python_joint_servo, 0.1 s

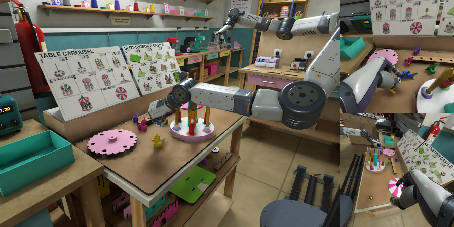R joints 80 29 -59 53 106 -87 -30, 652 -161 363, -33 20 -92, 51 86 1, 21, tips 15 22 124, 15 72 125, 6 43 74, -10 41 66, -21 39 59. L joints 15 49 -9 77 58 -44 32, 611 474 120, 25 -43 -87, -87 -49 -1, 0, tips 15 -42 124, 18 -55 125, 6 -43 70, -10 -40 62, -21 -40 56. Torso joints 805. Base. Camera 103 1052 471, 57 -72 -39, -78 -62 0
right.servo_j([1.395, 0.510, -1.029, 0.917, 1.852, -1.511, -0.526])
right.gripper.move(0.021)
right.move_thumb(0.015, 0.022, 0.124)
right.move_index(0.015, 0.072, 0.125)
right.move_middle(0.006, 0.043, 0.074)
right.move_ring(-0.010, 0.041, 0.066)
right.move_little(-0.021, 0.039, 0.059)
left.servo_j([0.255, 0.856, -0.149, 1.351, 1.008, -0.764, 0.555])
left.gripper.move(0.000)
left.move_thumb(0.015, -0.042, 0.124)
left.move_index(0.018, -0.055, 0.125)
left.move_middle(0.006, -0.043, 0.070)
left.move_ring(-0.010, -0.040, 0.062)
left.move_little(-0.021, -0.040, 0.056)
torso.move(0.805)
base.move(0.000, 0.000, 0.000)

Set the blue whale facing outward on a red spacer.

right.servo_j([1.395, 0.510, -1.029, 0.916, 1.852, -1.512, -0.528])
right.move_thumb(0.015, 0.021, 0.124)
right.move_middle(0.006, 0.044, 0.074)
right.move_little(-0.022, 0.039, 0.059)
left.servo_j([0.074, 0.963, -0.020, 1.659, 0.925, -0.863, 0.823])
left.move_thumb(0.017, -0.055, 0.119)
left.move_index(0.019, -0.042, 0.120)
left.move_middle(0.006, -0.043, 0.067)
left.move_ring(-0.010, -0.040, 0.060)
left.move_little(-0.020, -0.039, 0.055)
